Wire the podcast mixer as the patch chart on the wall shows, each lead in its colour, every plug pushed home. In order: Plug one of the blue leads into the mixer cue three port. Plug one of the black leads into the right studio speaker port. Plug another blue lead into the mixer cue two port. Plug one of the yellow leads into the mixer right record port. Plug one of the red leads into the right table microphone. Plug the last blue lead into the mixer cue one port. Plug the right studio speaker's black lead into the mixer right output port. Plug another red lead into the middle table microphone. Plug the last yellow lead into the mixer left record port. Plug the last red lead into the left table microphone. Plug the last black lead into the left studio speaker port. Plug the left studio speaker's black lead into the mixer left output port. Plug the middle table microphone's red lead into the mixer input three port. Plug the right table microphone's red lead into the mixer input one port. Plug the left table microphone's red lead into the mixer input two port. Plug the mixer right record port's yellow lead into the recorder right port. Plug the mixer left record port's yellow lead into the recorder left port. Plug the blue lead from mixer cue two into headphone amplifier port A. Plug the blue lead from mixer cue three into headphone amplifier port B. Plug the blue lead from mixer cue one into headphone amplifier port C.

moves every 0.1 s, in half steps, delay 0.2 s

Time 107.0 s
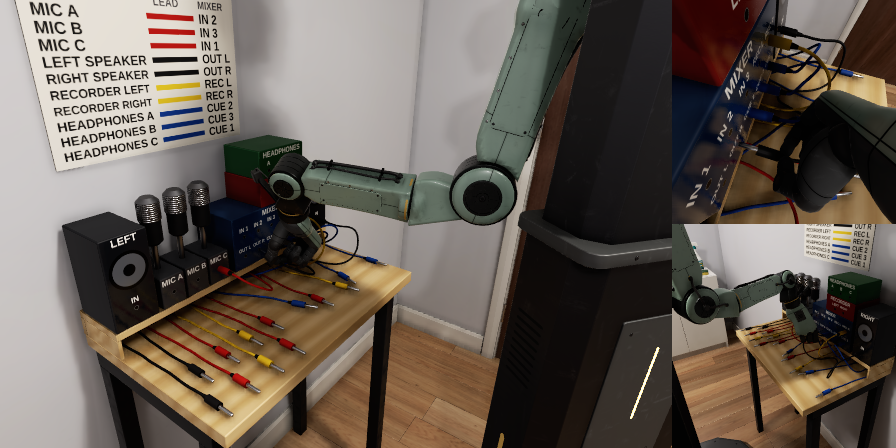C524 R470619467452588499563535569000t520546629i525565631m508553580r486550571e562556416

R500490500t503511494i502490494m500500497r500501498
R498494500
R498498500500500498500
hold
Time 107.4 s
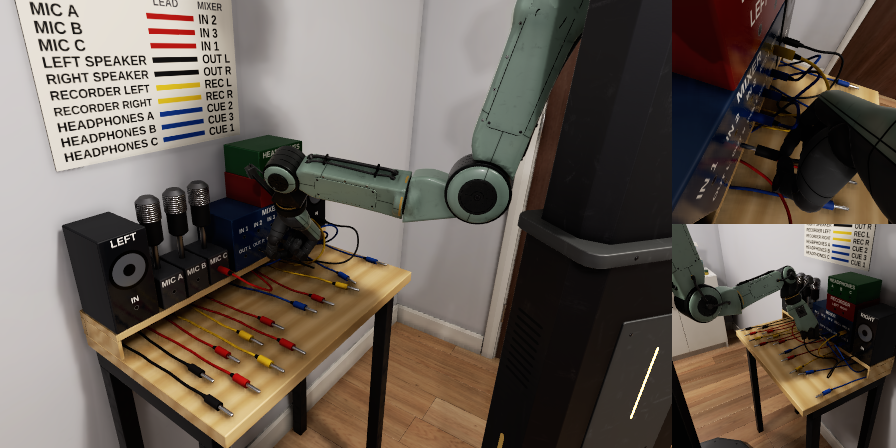C524 R470616467457590498563532571000t521546629i525564631m508554578r486551569e560555417

hold
R495498503509500498500
R493496505516500493500
R487496505523502491500m500501499r500500499
